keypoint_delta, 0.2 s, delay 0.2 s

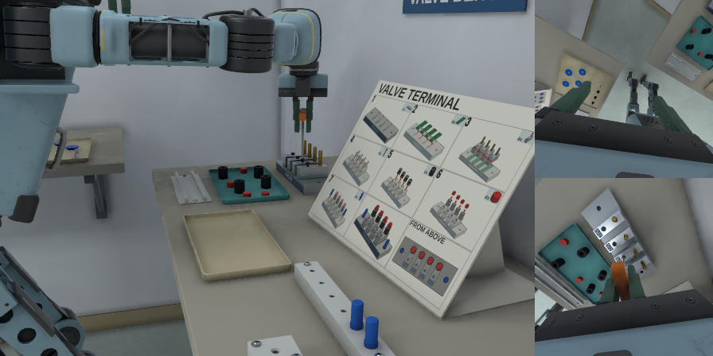R 82 243 1264, 0 100 0, 99 0 -10, 15. L -385 -9 1492, 0 100 0, 50 0 -87, 110. Base. Camera 381, 0 28 96, 100 1 0

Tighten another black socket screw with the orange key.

R500495499515501496485501504 L500500500 B500500500
